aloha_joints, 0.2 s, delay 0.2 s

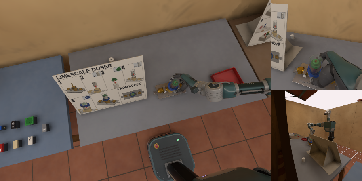R joints 90 47 -117 120 24 -41 123, 508 -13 76, 3 54 -84, 100 -5 0, 50, tips 15 15 124, 24 79 125, 5 79 125, -10 43 56, -22 42 51. Torso joints 713. Base. Camera 324 248 832, 27 -5 -96, -24 -97 -1
[1.563, 0.817, -2.036, 2.093, 0.422, -0.716, 2.141, 0.52, 0.015, 0.015, 0.124, 0.024, 0.079, 0.125, 0.005, 0.079, 0.125, -0.010, 0.043, 0.056, -0.022, 0.042, 0.051, 0.713, 0.000, 0.000, 0.000]

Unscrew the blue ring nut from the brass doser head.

[1.752, 0.771, -2.255, 1.969, 0.597, -0.300, 1.883, 0.37, 0.018, 0.046, 0.117, 0.022, 0.061, 0.122, 0.005, 0.061, 0.120, -0.010, 0.042, 0.056, -0.022, 0.042, 0.051, 0.712, 0.000, 0.000, 0.000]
